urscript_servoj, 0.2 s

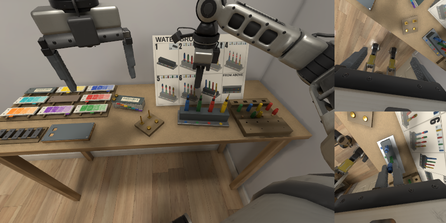R joints 81 58 -66 101 88 -108 -12, 441 -295 184, 0 0 -100, 81 -59 0, 13. L joints 109 10 -80 84 108 -105 79, 403 -15 292, 0 0 -100, 0 -100 0, 110. Torso joints 371. Camera 114 -33 447, 65 -29 -71, -41 -91 0
servoj([1.4212, 1.0047, -1.1482, 1.7614, 1.5439, -1.8786, -0.2061]) # right
rq_move(225) # right
servoj([1.8957, 0.1685, -1.3923, 1.4744, 1.8766, -1.8241, 1.3749]) # left
rq_move(0) # left
set_torso([0.371])

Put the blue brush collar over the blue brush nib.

servoj([1.4116, 0.9464, -1.1579, 1.7460, 1.5261, -1.8625, -0.2697]) # right
rq_move(255) # right
